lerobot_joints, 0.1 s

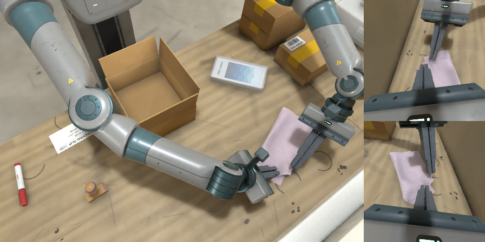R joints 74 4 -77 38 111 -55 -62, 817 107 19, 13 72 -69, 98 -18 1, 3. L joints 84 27 -95 47 -55 59 -65, 838 166 50, 19 -58 -79, -96 -28 -2, 2. Torso joints 664. Camera 884 -258 809, -40 27 -88, 57 82 -1
{"right_j1.pos": 73.6, "right_j2.pos": 3.9, "right_j3.pos": -77.4, "right_j4.pos": 38.3, "right_j5.pos": 110.7, "right_j6.pos": -54.7, "right_j7.pos": -61.6, "right_grip.pos": 2, "left_j1.pos": 83.7, "left_j2.pos": 26.7, "left_j3.pos": -95.2, "left_j4.pos": 47.4, "left_j5.pos": -55.0, "left_j6.pos": 59.2, "left_j7.pos": -65.5, "left_grip.pos": 1, "t1.pos": 664.0}

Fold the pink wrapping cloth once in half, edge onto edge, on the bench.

{"right_j1.pos": 73.3, "right_j2.pos": 3.1, "right_j3.pos": -78.0, "right_j4.pos": 36.3, "right_j5.pos": 110.3, "right_j6.pos": -55.4, "right_j7.pos": -62.0, "right_grip.pos": 5, "left_j1.pos": 83.9, "left_j2.pos": 26.8, "left_j3.pos": -95.2, "left_j4.pos": 47.2, "left_j5.pos": -55.0, "left_j6.pos": 59.4, "left_j7.pos": -65.4, "left_grip.pos": 2, "t1.pos": 663.3}
